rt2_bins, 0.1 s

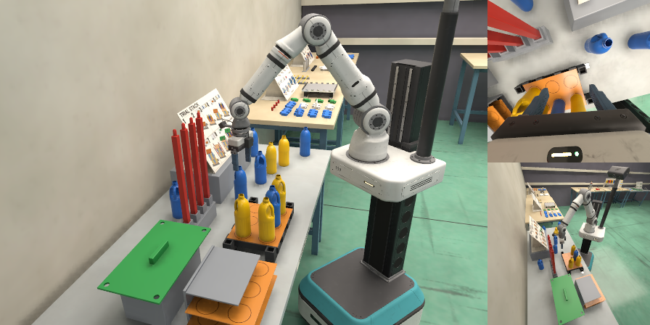R 508 -227 246, 0 0 -100, -89 -45 0, 80. Base. Camera 1151 887 868, -45 -78 -43, -85 52 -5

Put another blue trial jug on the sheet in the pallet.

0 122 112 123 128 128 122 70 128 128 128
